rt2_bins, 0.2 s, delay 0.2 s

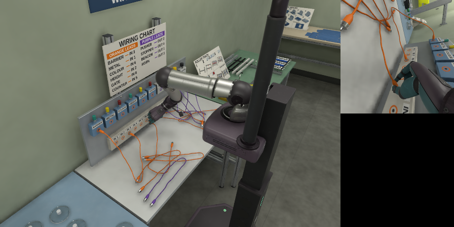R 609 -30 81, 59 0 -80, 0 100 0, 2, tips 13 35 124, 16 59 126, 7 45 62, -10 43 56, -22 42 51. Base. Camera -252 930 1055, 49 -66 -58, -81 -59 0

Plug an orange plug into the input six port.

0 132 127 128 128 128 128 255 128 128 128 128 128 128 128 128 128 128 128 128 128 128 128 128 128 128
